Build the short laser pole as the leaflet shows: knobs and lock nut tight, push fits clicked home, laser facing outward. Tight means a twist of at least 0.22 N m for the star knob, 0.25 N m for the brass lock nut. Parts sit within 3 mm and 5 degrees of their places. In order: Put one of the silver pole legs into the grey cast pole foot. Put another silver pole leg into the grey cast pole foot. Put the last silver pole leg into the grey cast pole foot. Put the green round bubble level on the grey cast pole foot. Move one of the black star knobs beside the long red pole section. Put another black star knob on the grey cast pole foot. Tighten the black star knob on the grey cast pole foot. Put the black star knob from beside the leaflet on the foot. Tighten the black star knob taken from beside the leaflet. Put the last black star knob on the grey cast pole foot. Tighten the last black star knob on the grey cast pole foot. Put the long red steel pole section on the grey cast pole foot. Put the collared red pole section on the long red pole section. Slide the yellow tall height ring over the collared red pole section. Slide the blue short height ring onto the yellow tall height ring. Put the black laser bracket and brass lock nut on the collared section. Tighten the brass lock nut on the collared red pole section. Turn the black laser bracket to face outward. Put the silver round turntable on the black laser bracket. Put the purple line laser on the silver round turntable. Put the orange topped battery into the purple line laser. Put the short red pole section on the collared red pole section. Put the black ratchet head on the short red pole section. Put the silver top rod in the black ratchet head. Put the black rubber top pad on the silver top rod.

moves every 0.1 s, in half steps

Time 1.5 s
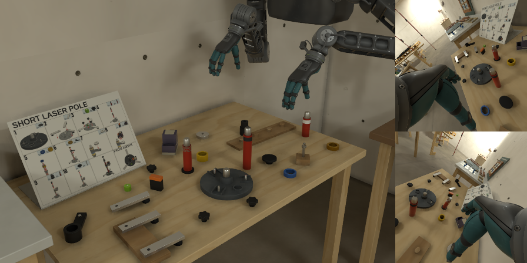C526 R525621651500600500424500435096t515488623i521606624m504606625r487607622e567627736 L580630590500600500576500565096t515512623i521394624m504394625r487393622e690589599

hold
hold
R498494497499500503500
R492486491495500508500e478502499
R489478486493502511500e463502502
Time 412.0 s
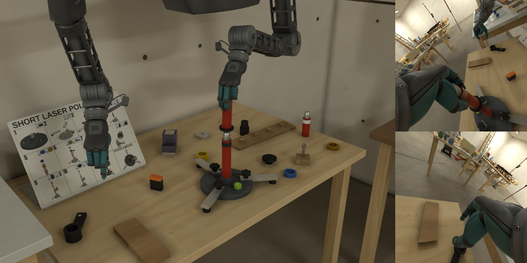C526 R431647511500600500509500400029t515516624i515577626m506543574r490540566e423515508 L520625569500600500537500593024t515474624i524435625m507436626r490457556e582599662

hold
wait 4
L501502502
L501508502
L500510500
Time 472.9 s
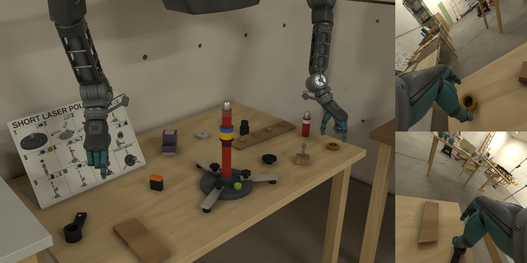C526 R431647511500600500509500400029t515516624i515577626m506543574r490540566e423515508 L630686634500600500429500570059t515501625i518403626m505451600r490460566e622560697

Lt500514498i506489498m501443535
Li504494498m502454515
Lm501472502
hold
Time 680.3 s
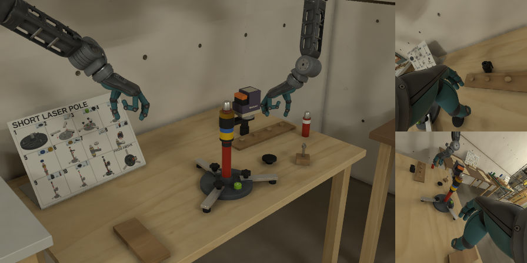C526 R445623546500600500600500500057t515511624i524582625m507583625r490540566e373514497 L572660633500600500597500475054t515487625i524418626m506419625r490460566e601530657

hold
B500501500
B500508500
B499520500
B499534499
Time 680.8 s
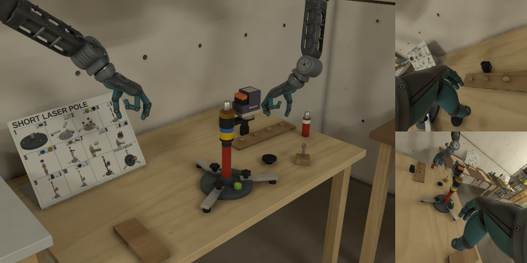C526 R448622548500600500600500500057t515511624i524582625m507583625r490540566e376514500 L574660635500600500597500475054t515487625i524418626m506419625r490460566e604530659

B499546499
B499555499
B499559499
B498559499
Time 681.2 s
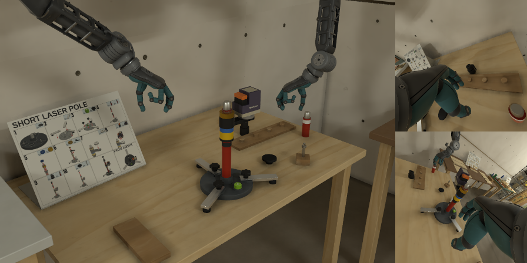C526 R465623564500600500600500500057t515511624i524582625m507583625r490540566e393514514 L592660650500600500597500475054t515487625i524418626m506419625r490460566e621530674

B498555500
B499547500
B499536499
B499523499
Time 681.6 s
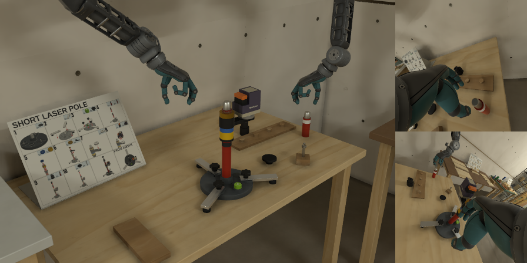C526 R482623578500600500600500500057t515511624i524582625m507583625r490540566e408514529 L609659664501600500597500475054t515487625i524418626m506419625r490460566e637530687

B500509500
hold
hold
hold
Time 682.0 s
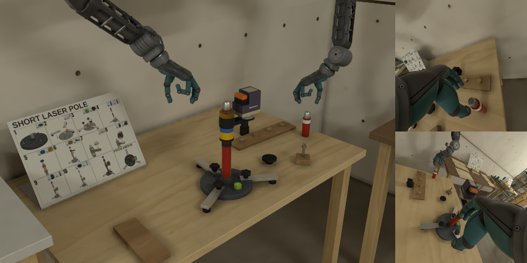C526 R483623579500600500600500500057t515511624i524582625m507583625r490540566e410514530 L610660665500600500597500475054t515487625i524418626m506419625r490460566e639530689

hold
hold
hold
hold
L501516502t500497500i500501500m500501500
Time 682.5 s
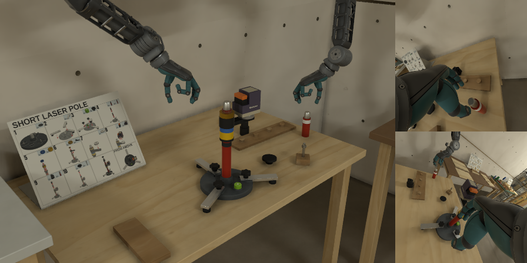C526 R483623579500600500600500500057t515511624i524582625m507583625r490540566e410514530 L610660665500600500597500475054t515487625i524418626m506419625r490460566e639530689

L501534502t500490499i500505499m500504499r500500498
L501550502t500496500i500502500m500502500r500500499
L503560501t500490499i500506500m500506500r500500498
L500568500t500504500i500500501m500500501r500500501
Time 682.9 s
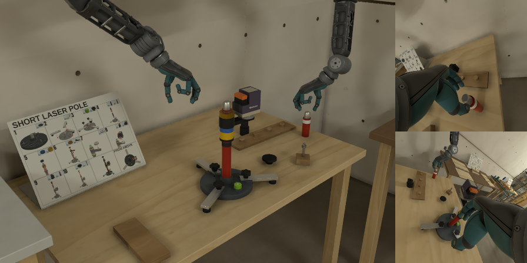C526 R483623579500600500600500500057t515511624i524582625m507583625r490540566e410514530 L610670665500600500597500475043t515480624i524422625m506422625r490460565e637538684

L499566498i500499500
L500552500500500500500i500498500
L503534501
L503518501
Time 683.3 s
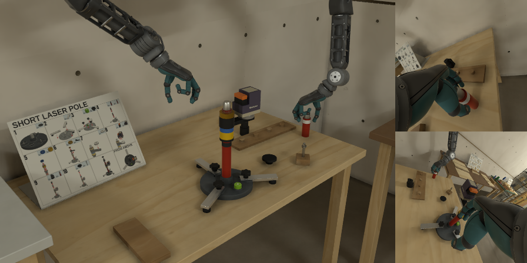C526 R483623579500600500600500500057t515511624i524582625m507583625r490540566e410514530 L610681665500600500597500475048t515484624i524422626m506422626r490460566e632548679

hold
hold
hold
Lt500495500i500505500m500506500
hold
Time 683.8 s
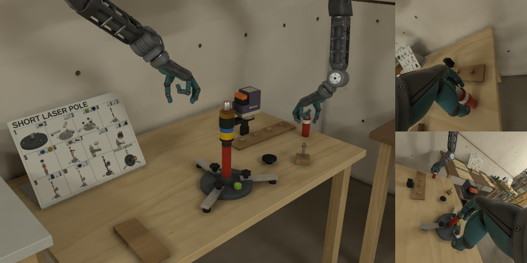C526 R483623579500600500600500500057t515511624i524582625m507583625r490540566e410514530 L610682665500600500597500475046t515484624i524423626m506423626r490460566e631549679

Lt500495500i500505500m500506500
Lt500496500i500506500m500506500
Lt500496500i500505500m500506500
Li500506500m500506500
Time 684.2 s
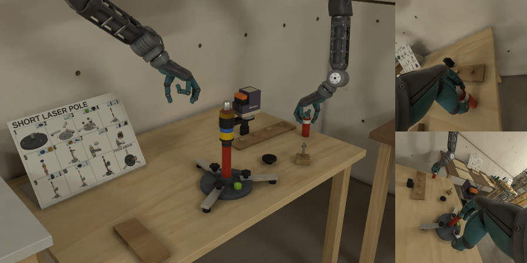C526 R483623579500600500600500500057t515511624i524582625m507583625r490540566e410514530 L610682665500600500597500475032t515478624i524431626m506431626r490460566e631549679

Lt500496500i500506500m500506500
Lt500496500i500506500m500506499
Lt500501500i500506500m500500499
Lt500495499i500502499m500503498
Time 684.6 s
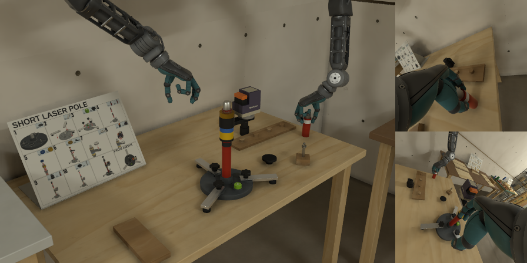C526 R483623579500600500600500500057t515511624i524582625m507583625r490540566e410514530 L610682665500600500597500475027t515478625i524436626m506435626r490460566e631549679

Lt501486497i499504498m500506498r500500498
Lt501483496i499505498m500507498r500500497
Lt501485497i499506498
Li499507498m500508497r500500497
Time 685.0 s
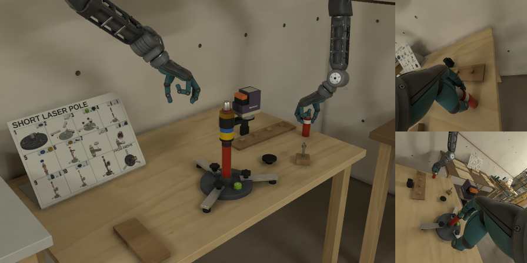C526 R483623579500600500600500500057t515511624i524582625m507583625r490540566e410514530 L611682665500600500597500475025t515475624i524436625m506435625r490460563e631549679

Lr500500497
hold
Lr500500497
hold
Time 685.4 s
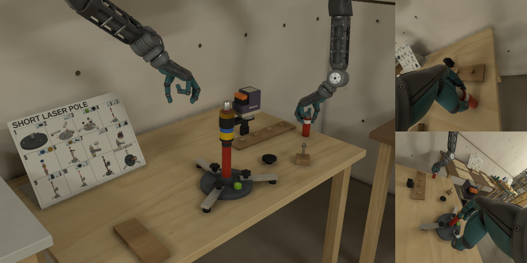C526 R483623579500600500600500500057t515511624i524582625m507583625r490540566e410514530 L611682665500600500597500475025t515475624i524436625m506435625r490459559e631549679

hold
L500490500t501485496i499508498r500499498
L500480500t501484496m500509497
L501476502
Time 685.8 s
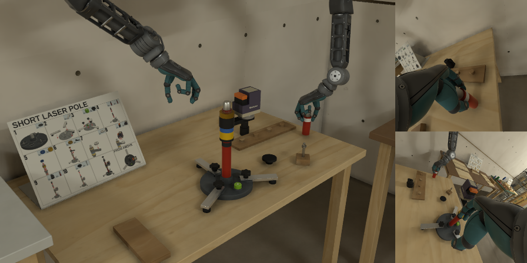C526 R483623579500600500600500500057t515511624i524582625m507583625r490540566e410514530 L611679665500600500597500475024t515475624i524436625m506436626r490459557e632547680

L500476500r500499499e515478505
L498486501t501482495i498509497m499510496
Lt502480494i498510497r500499499
L498500501
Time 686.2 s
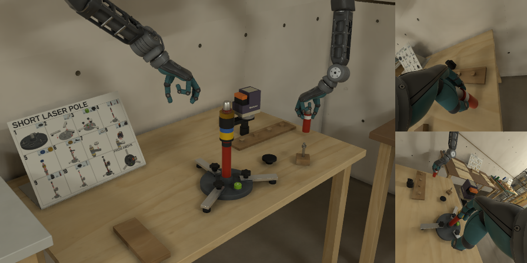C526 R483623579500600500600500500057t515511624i524582625m507583625r490540566e410514530 L610677665500600500597500475024t516475624i524436625m506436625r490457556e634544681

L500498500
R499500498 L499494498
R490502495 L491478494
R476504489 L483458484
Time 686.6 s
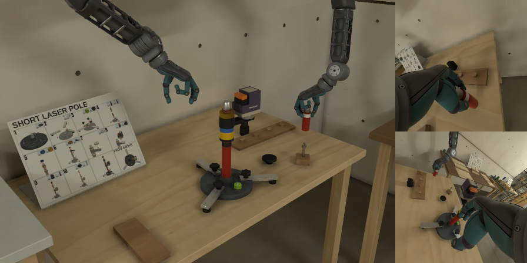C526 R481623578500600500600500500057t515511624i524582625m507583625r490540566e410513530 L609674664500600500597500475024t516475624i524436625m506436626r490457556e635542682

R466504483 L477434474
R460504478 L472418466
R456508475 L467412466
R453510473 L463414467
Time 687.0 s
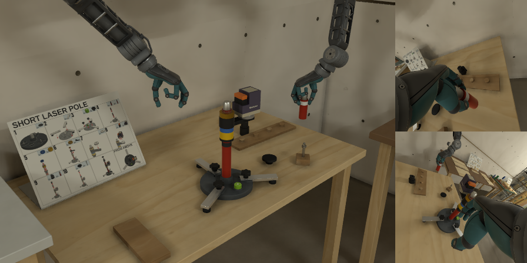C526 R472624573500600500600500500057t515511624i524582625m507583625r490540566e411507527 L603656657501600500597500475024t516475624i524436625m506436626r490457556e639531687

R452508476500498500500 L459418464
R452508476 L455422458
R454508475 L450426453
R454506475 L444428452e508484495
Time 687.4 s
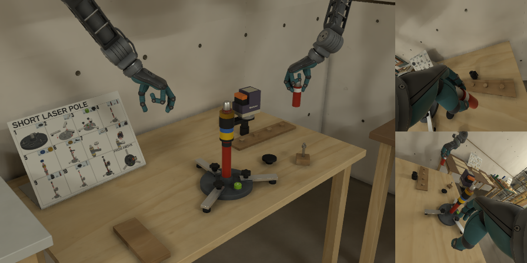C526 R462626568500600500600500501057t515511624i524582625m507583625r490540566e412502525 L592639648501600500597500475024t516475624i524436625m506436626r490457556e641524690

R453506473 L444430448
R455508474 L443432446
R464506480 L441434447
R474504485 L443434446
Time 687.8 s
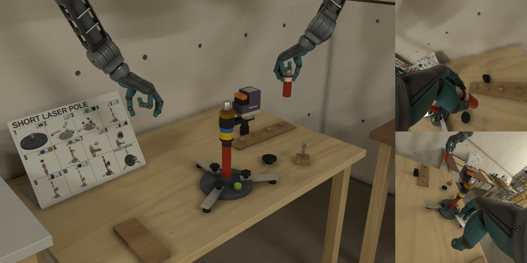C526 R453627563500600500600500501057t515511624i524582625m507583625r490540566e413499524 L580624636500600500597500475024t516475624i524436625m506436626r490457556e642523687

R488502491 L443434446
L441432447
L438432446t500481495
L440434445
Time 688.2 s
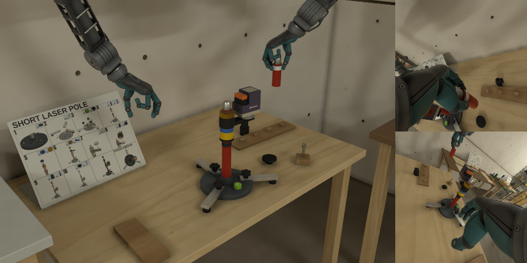C526 R452627562500600500600500501057t515511624i524582625m507583625r490540566e413498524 L567609624500600500597500475024t515475624i524436625m506436626r490457556e644528679

L440436445
L441440447e502530423
L439450444e498534409
L438460435
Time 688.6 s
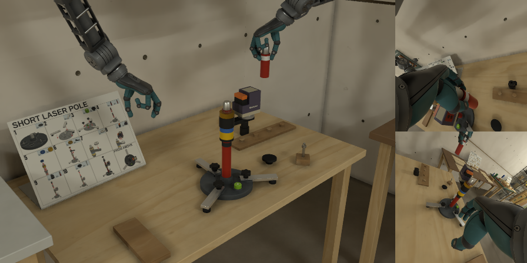C526 R452627562500600500600500501057t515511624i524582625m507583625r490540566e413498524 L554597612500600500597500475024t515475624i524436625m506436626r490457556e644536662

L434474428
L432484425
L431490423
L431492423
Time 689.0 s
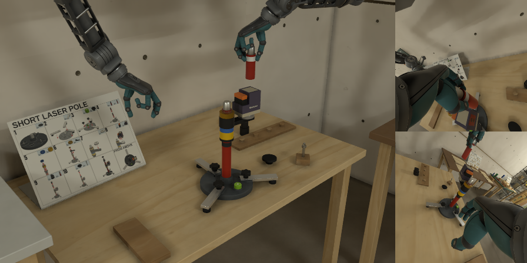C526 R452627562500600500600500501057t515511624i524582625m507583625r490540566e413498524 L539594595500600501597500475024t515475624i524436625m506436626r490457556e637545638

L433496422
L434500421
L438506419
L441510421
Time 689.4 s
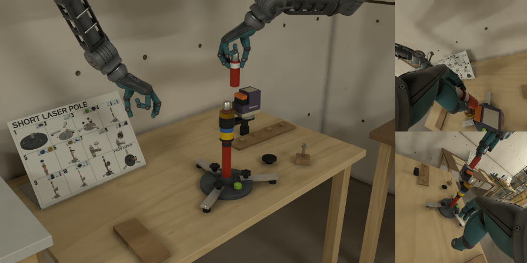C526 R452627562500600500600500501057t515511624i524582625m507583625r490540566e413498524 L525594578500600501597500475024t515475624i524436625m506436626r490457556e624550618

L455512439
L470512460
L487508480t502480495
hold
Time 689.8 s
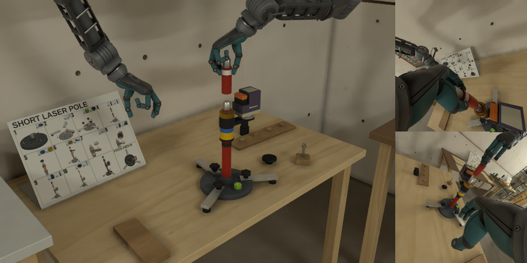C526 R452627562500600500600500501057t515511624i524582625m507583625r490540566e413498524 L519596570500600500597500475024t515475624i524436625m506436626r490457556e615551610

hold
hold
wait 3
L500502500
L499506498
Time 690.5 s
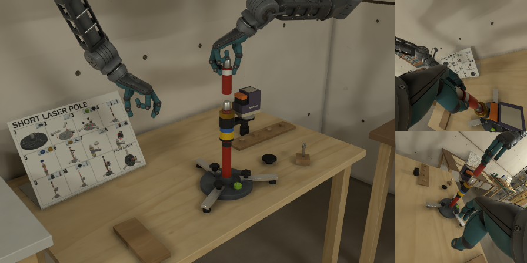C526 R452627562500600500600500501057t515511624i524582625m507583625r490540566e413498524 L519597570500600500597500475024t515475624i524436625m506436626r490457556e616551610

L499508498
L501508497
L501510497
L501510497
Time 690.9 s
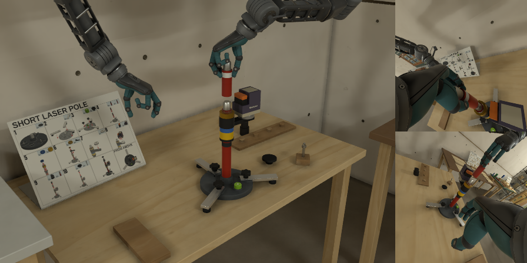C526 R452627562500600500600500501057t515511624i524582625m507583625r490540566e413498524 L519599569500600500597500475024t515475624i524436625m506436626r490457556e615552611

L500510500
L500510500
L502510499
L502510499
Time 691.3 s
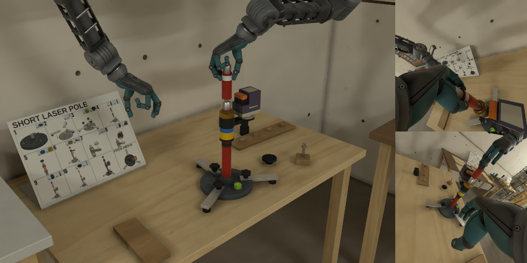C526 R452627562500600500600500501057t515511624i524582625m507583625r490540566e413498524 L519601569500600500597500475024t515475624i524436625m506436626r490457556e615553611

L500510500
L498510501
L500510500
L500510500
